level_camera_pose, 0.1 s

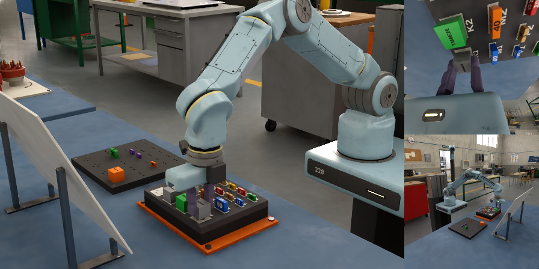R -3 464 874, -1 100 0, 80 0 60, 27. Base. Camera 537, -1 35 94, 100 2 0
R499616469499600500580500560027 B500500500

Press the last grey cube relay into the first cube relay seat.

R499620469500600500580500561000
